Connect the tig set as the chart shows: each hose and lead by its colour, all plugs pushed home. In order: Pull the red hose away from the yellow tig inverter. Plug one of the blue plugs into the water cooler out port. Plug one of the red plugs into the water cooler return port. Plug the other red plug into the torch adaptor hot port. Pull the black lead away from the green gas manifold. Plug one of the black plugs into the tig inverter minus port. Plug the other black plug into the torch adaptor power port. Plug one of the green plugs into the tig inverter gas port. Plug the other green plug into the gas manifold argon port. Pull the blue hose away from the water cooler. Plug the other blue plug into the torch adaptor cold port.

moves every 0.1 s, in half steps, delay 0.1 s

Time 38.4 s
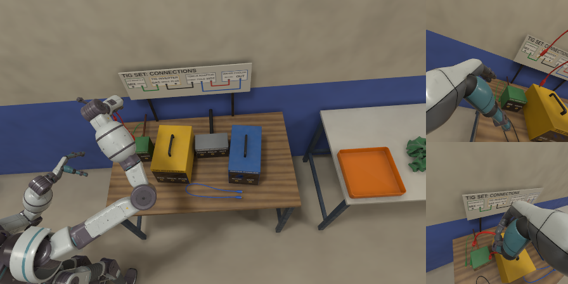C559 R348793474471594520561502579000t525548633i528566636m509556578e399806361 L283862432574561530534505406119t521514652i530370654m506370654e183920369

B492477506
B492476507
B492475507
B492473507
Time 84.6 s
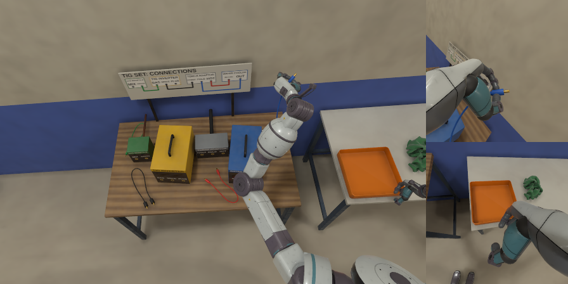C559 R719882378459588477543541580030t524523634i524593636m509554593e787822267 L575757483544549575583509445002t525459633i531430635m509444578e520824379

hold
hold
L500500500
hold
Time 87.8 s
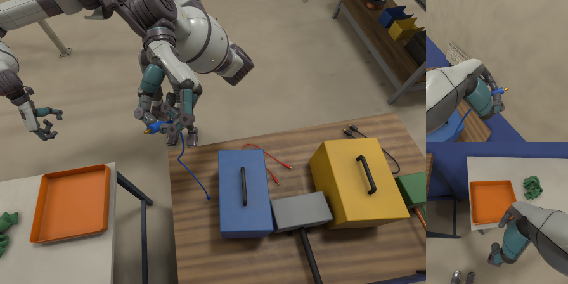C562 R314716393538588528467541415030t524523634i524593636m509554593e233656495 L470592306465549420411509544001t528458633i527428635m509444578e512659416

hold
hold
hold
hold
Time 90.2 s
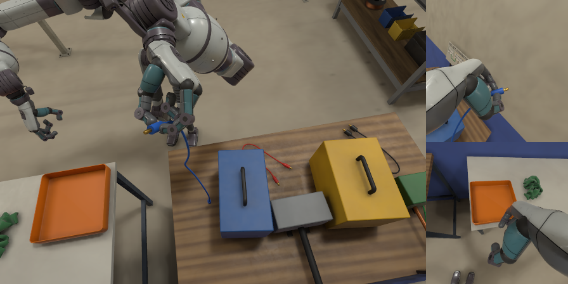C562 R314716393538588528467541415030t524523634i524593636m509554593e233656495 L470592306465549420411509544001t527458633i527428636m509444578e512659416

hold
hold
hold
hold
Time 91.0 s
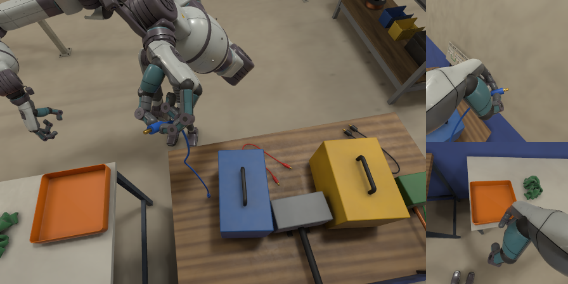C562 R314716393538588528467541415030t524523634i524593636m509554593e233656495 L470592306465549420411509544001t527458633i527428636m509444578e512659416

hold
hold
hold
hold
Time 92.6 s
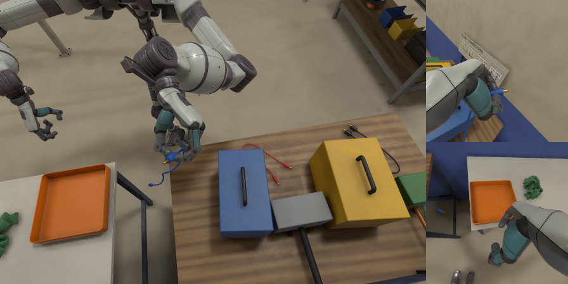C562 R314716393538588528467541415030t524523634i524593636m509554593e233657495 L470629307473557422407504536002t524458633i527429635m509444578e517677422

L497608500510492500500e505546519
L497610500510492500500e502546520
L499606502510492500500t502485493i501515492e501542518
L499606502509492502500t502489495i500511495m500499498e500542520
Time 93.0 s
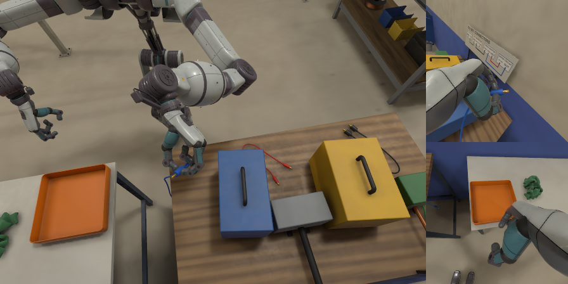C562 R314716393538588528467541415030t524523634i524593636m509554593e233656495 L470652307477562425405502530001t523458633i529429635m509444578e518687426

L497610500509492502500t502490495i501510495m500499499e498542519
L497608500510492500500t503488494i503512494e495540516
L497608500510492500500t503485493i503514493m500501501e493540515
L496608502510490500500t503483492i502515491e490540515
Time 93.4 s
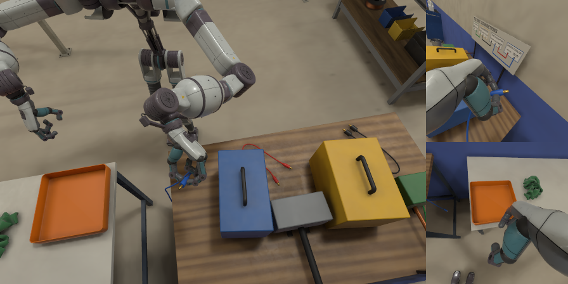C562 R314716393538588528467541415030t524523634i524593636m509554593e233656495 L470675307481566427403499525003t524459633i528429635m509443577e517696431

L494604501510490500500t503481491i502517490e486536512
L492600501512490501500t503480490e483534509
L489602501512490501500i504517490e481534508
L489600501510490500500
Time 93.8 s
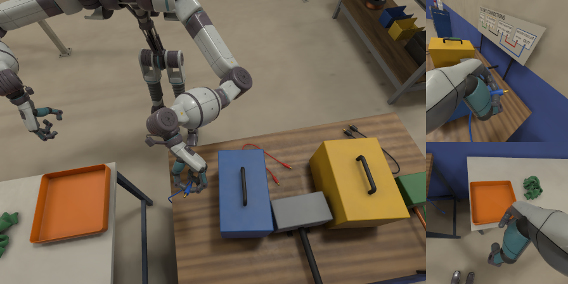C562 R314716393538588528467541415030t524523634i524593636m509554593e233656495 L469698308485571431402497518002t524459633i527429635m509444578e515704433

L487596500510490500500
L484596500512490501500e470532502
L483598502512490501500e469528501
L483596502512490501500e466528498
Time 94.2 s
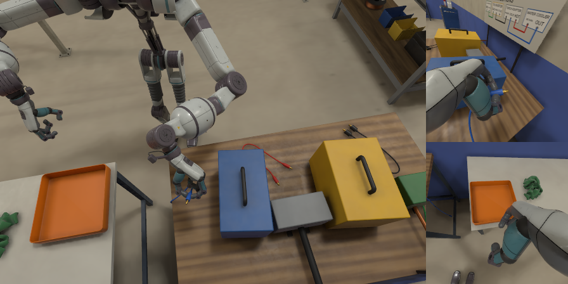C562 R314716393538588528467541415030t524523634i524593636m509554593e233656495 L466719308489576436401495510002t523459633i527429635m509444578e509711434

L483596502513488500500t503482491i503516491e461528498
L482600501513488500500t503484492i503514492e458530498
L483596499512488501500t503487494i501511494e458526498
L482592501512490501500t503488494e458524498
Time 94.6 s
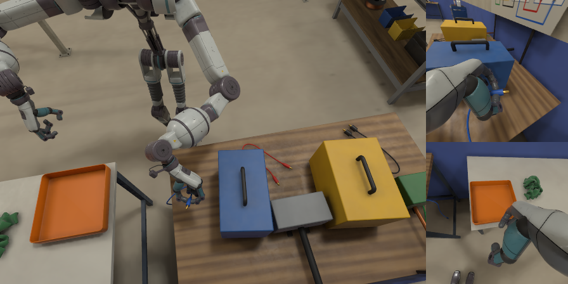C562 R314716393538588528467541415030t524523634i524593636m509554593e233657495 L463738309493581441400494503002t523459633i530429635m509444578e501718434

L483584502510490500500t503487494e463522499
L488576503510492500500t503485493i503513493e466518498
L490564503507494501500t503483492i503515492e472514501
L492554501506496499500t502485493i502513493e474510500
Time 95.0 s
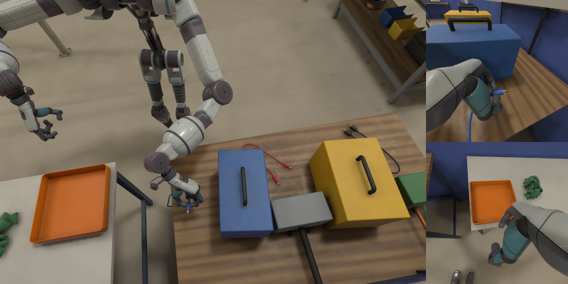C562 R314716393538588528467541415030t524523634i524593636m509554593e233657495 L460759309497585448400493494002t524459633i527429635m509444578e493722433

L492554504505498497500t502483492i502515492e476510499
L493554502507498495500t503481490i504517490e477510497
L493550502506500492500i503516491
L495550503506500492500t502486493i502512493m500499499
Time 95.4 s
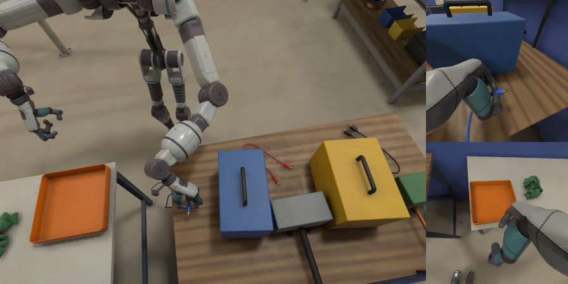C562 R314716393538588528467541415030t524523634i524593636m509554593e233656495 L458770310499587451400495492002t525459633i527429635m509444578e487724433

L496542502505500494500t502490496i501509496
L497534500502500497500t501492496i498508496
L499528502t501491496m500500501
L500528503501500498500t501490495i502509495
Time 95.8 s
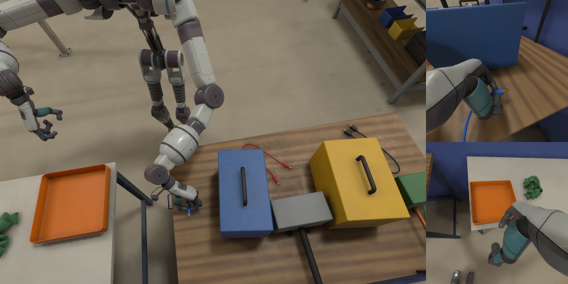C562 R314716393538588528467541415030t524523634i524593636m509554593e233656495 L457780310503589455400499492003t525459633i527429635m509443577e483726433

L500526500i502508496
L498524499t501491496
L500516500i501508496
hold
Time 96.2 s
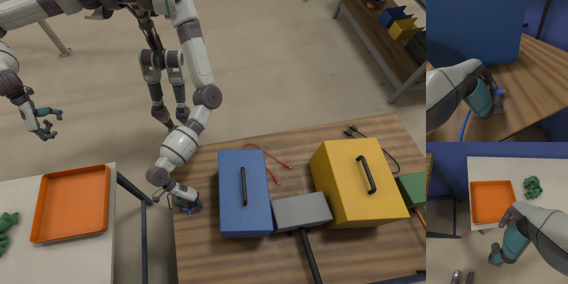C562 R314716393538588528467541415030t524523634i524593636m509554593e233656495 L457785310504589455400500491003t525459633i528429635m509444578e481727433

L502500501498500499500
hold
hold
hold
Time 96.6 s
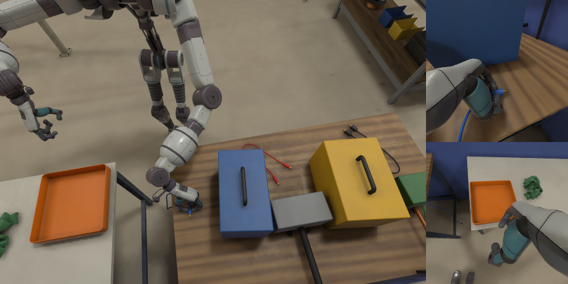C562 R314716393538588528467541415030t524523634i524593636m509554593e233656495 L457786311504589455400501491003t525459633i527429635m509444578e481728433

hold
hold
hold
hold
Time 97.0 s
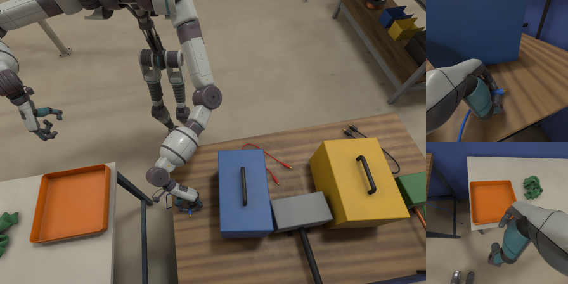C562 R314716393538588528467541415030t524523634i524593636m509554593e233656495 L457786311504589455400501491003t525459633i527429635m509444578e481728433

hold
hold
hold
hold
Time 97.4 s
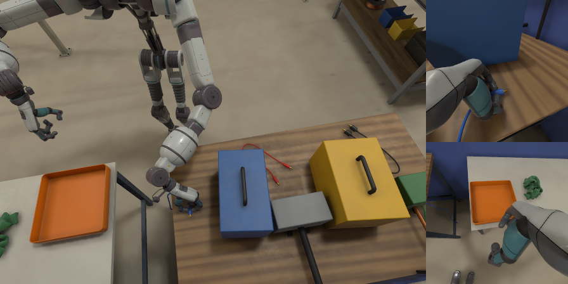C562 R314716393538588528467541415030t524523634i524593636m509554593e233656495 L457786311504589455400501491003t525459633i527429635m509444578e481728433

hold
hold
hold
hold
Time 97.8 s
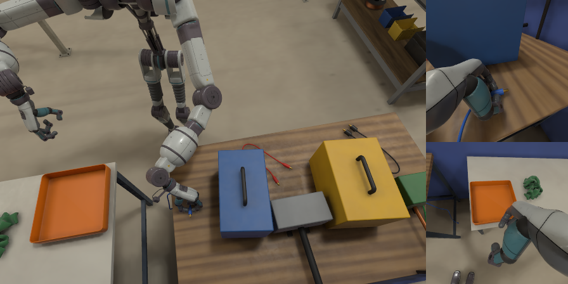C562 R314716393538588528467541415030t524523634i524593636m509554593e233656495 L457786311504589455400501491003t525459633i527429635m509444578e481728433

hold
hold
hold
hold
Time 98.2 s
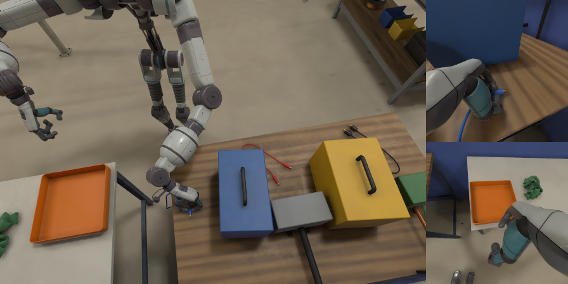C562 R314716393538588528467541415030t524523634i524593636m509554593e233656495 L457786311504589455400501491003t525459633i527429635m509444578e481728433

hold
hold
hold
Lt500491496
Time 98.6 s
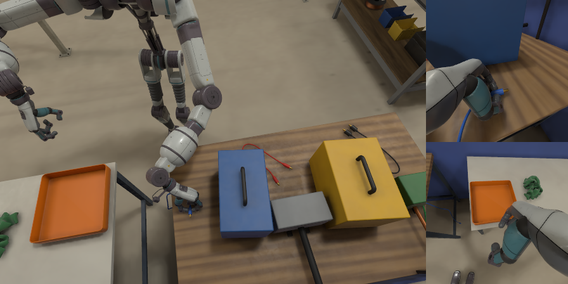C562 R314716393538588528467541415030t524523634i524593636m509554593e233656495 L457786311504589455400501491003t525459633i527429635m509444578e481728433

hold
hold
hold
hold
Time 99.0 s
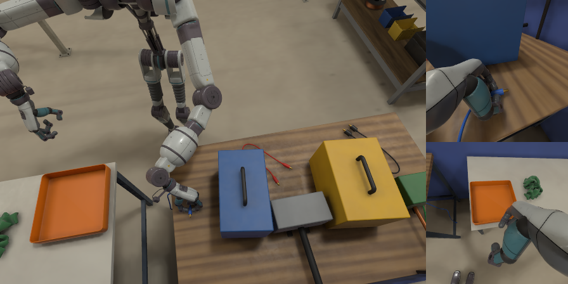C562 R314716393538588528467541415030t524523634i524593636m509554593e233656495 L457786311504589455400501491003t525459633i527429635m509444578e481728433

hold
hold
hold
hold
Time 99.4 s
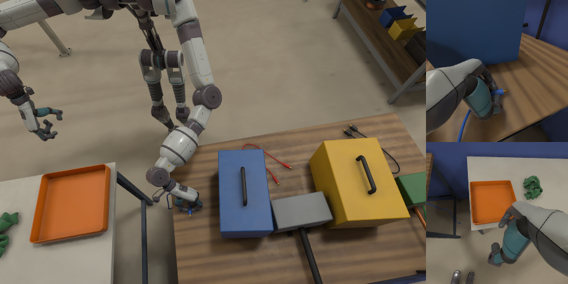C562 R314716393538588528467541415030t524523634i524593636m509554593e233656495 L457786311504589455400501491003t525459633i527429635m509444578e481728433

hold
hold
hold
hold
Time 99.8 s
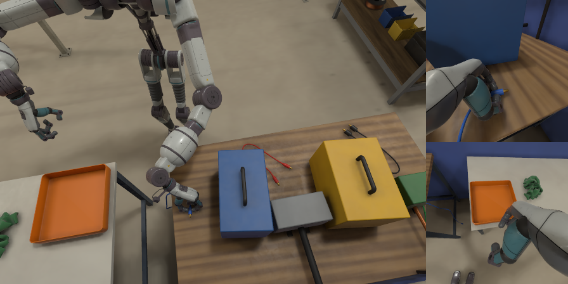C562 R314716393538588528467541415030t524523634i524593636m509554593e233656495 L457786311505589455400501491003t525459633i527429635m509444578e481728433

hold
hold
hold
hold
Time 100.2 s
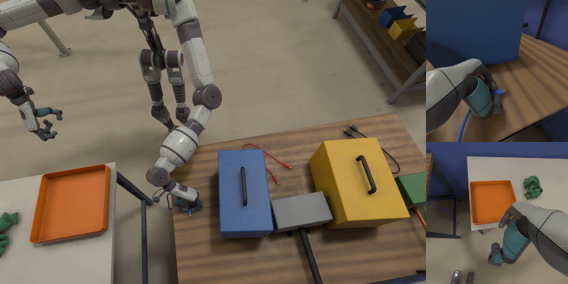C562 R314716393538588528467541415030t524523634i524593636m509554593e233656495 L457786311504589455400501491003t525459633i527429635m509444578e481728433

hold
hold
hold
hold
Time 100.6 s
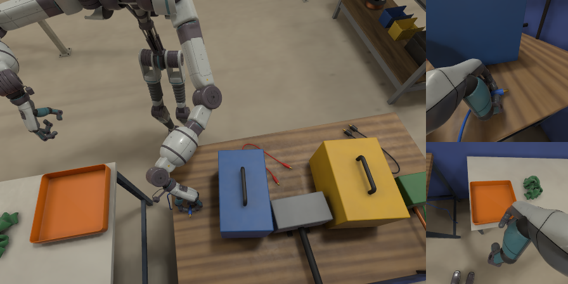C562 R314716393538588528467541415030t524523634i524593636m509554593e233656495 L457786311504589455400501491003t525459633i527429635m509444578e481728433

hold
hold
hold
hold
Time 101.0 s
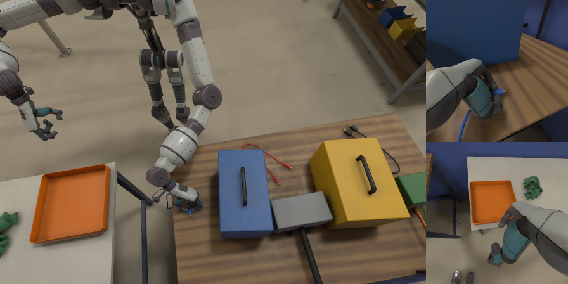C562 R314716393538588528467541415030t524523634i524593636m509554593e233656495 L457786311504589455400501491003t525459633i527429635m509444578e481728433

hold
hold
hold
Lt499491496
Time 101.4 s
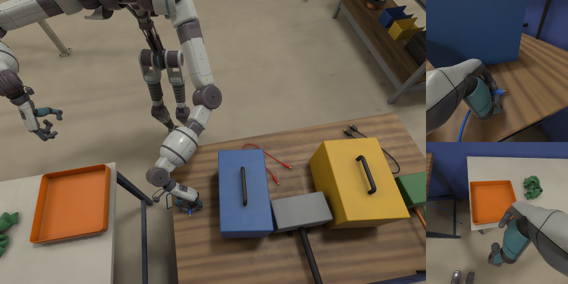C562 R314716393538588528467541415030t524523634i524593636m509554593e233656495 L457786311505589455400501491003t525459633i527429635m509444578e481728433

hold
hold
hold
hold
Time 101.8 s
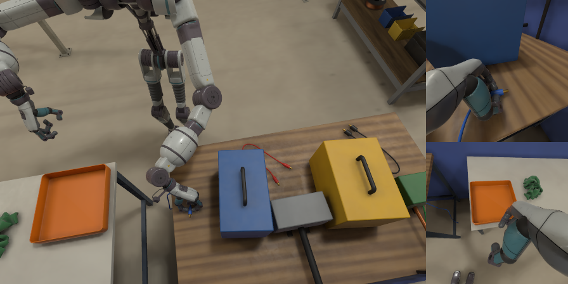C562 R314716393538588528467541415030t524523634i524593636m509554593e233656495 L457786311505589455400501491003t524459633i527429635m509444578e481728433

hold
hold
hold
hold
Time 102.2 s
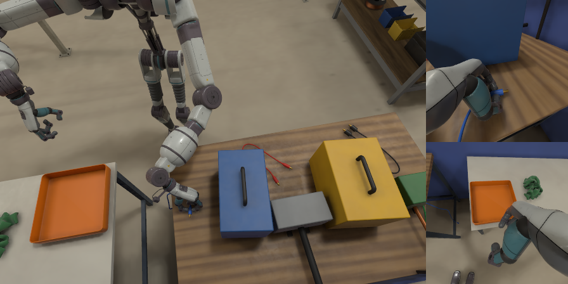C562 R314716393538588528467541415030t524523634i524593636m509554593e233656495 L457786311505589455400501491003t524459633i527429635m509444578e481728433

Lt501490495i502509495
hold
hold
Lt500491496i501508496
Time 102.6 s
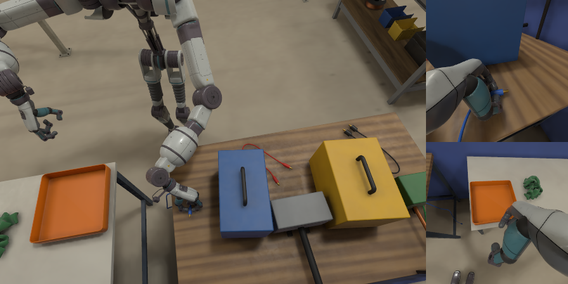C562 R314716393538588528467541415030t524523634i524593636m509554593e233656495 L457786311505589455400501491003t524459633i527429635m509444578e481728433

hold
Lt501489495i502510495
hold
Lt501490496i502509496
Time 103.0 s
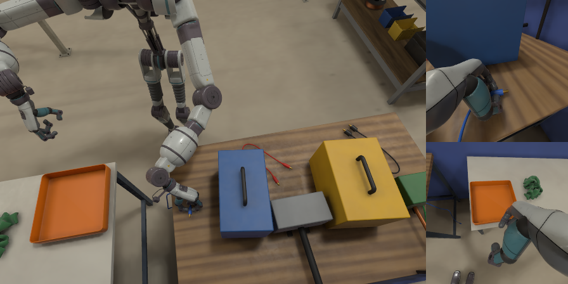C562 R314716393538588528467541415030t524523634i524593636m509554593e233656495 L457786311505589455400501491003t524459633i527429635m509444578e481728433

Lt501488495i502511495
Lt502486493i502513493
Lt502484492i502514492
Lt502482491i503516491
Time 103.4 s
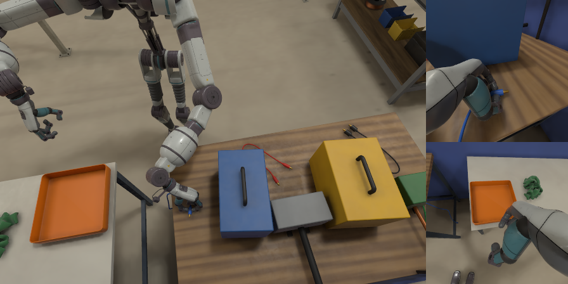C562 R314716393538588528467541415030t524523634i524593636m509554593e233656495 L457786311505589455400501491003t524459633i528429635m509444578e481728433

Lt503480490i504518490
Lt502483492i503515492
Lt502485493i503513493
Lt501487494i502511494
